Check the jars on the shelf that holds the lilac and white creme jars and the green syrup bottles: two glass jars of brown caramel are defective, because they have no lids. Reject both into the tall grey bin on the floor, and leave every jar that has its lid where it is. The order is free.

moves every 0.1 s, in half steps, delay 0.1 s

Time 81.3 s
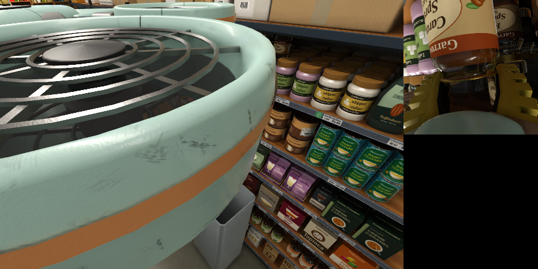C538 R575559460588548501498500600054e497555441

R450500463501500502500
R444502459
R437506452
R434520452500502503500
R441552454499502508500
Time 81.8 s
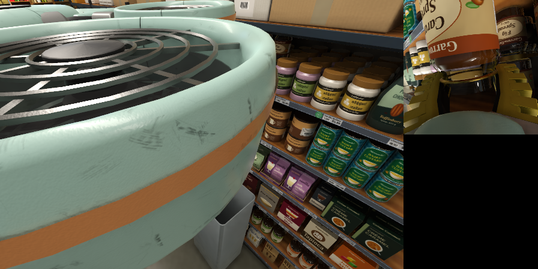C538 R561560449588548502498500600054e487566441

R452580463498502511500e477576470
R468600474498500511500
R478608484498500511500
R484614485500500513500
R481614484499500516500
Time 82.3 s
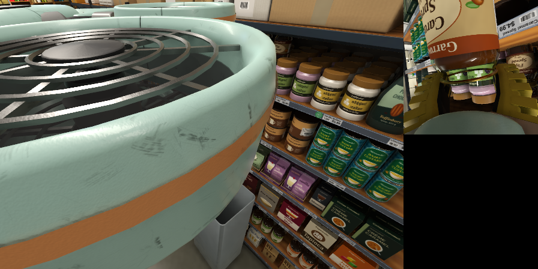C538 R551582442584554501499500600053e480585434

R482614483499498516500
R482612486498498514500
R482612483498500514500
R482610483500500513500
R481610484500500513500
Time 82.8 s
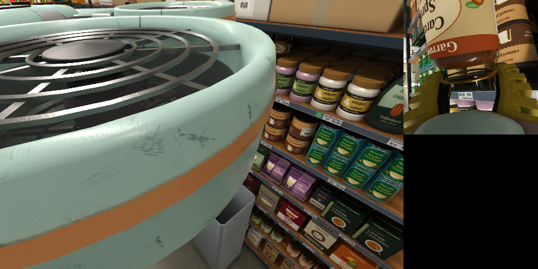C538 R547611437577564501498501600053e472600428

R482610486500500513500
R484608485500498513500
R482610483500498513500
R481610484500498513500
R482610486500500513500
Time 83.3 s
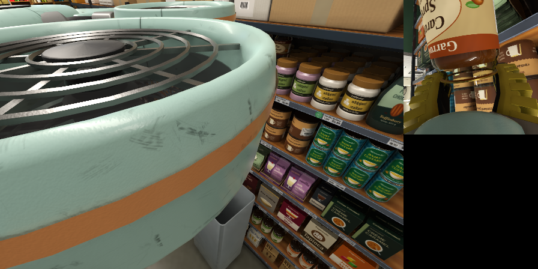C538 R542639434571571502497500600054e466612422

R484608485500500513500
R481608484499498516500
R481608484499498516500
R484604485500498513500
R485596484498500511500
